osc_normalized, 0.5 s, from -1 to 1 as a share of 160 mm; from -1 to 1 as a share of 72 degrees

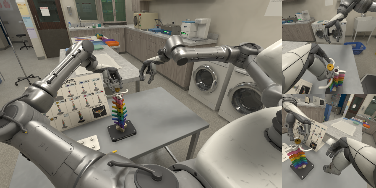R 648 -44 1062, -9 33 -94, 96 27 0, 36, tips 14 24 134, 26 76 136, 7 77 135, -11 43 72. L 640 125 1055, -41 -22 -89, -48 88 0, 21, tips 14 -25 134, 17 -76 136, 7 -47 79, -11 -43 71. Base. Camera 21 287 1394, 77 -37 -51, -43 -90 0

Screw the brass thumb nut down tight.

[-0.034, 0.336, 0.104, -0.076, -0.040, 0.233, 0.30, 0.000, 0.000, 0.000, 0.000, 0.000, 0.000, 0.000, 0.000, 0.000, 0.000, 0.000, 0.000, -0.016, 0.313, 0.170, 0.000, 0.000, 0.000, 0.59, 0.000, 0.000, 0.000, 0.000, 0.000, 0.000, 0.002, 0.001, 0.007, 0.000, 0.000, 0.000, 0.000, 0.000, 0.000]
